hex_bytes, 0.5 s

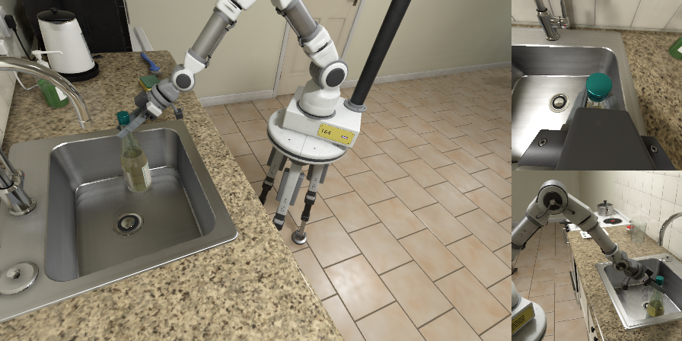R -330 516 650, -72 64 -27, -35 0 94, 28. Camera 760, 9 69 72, 99 -13 0

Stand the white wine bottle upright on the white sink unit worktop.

91E80E725800800800FEF
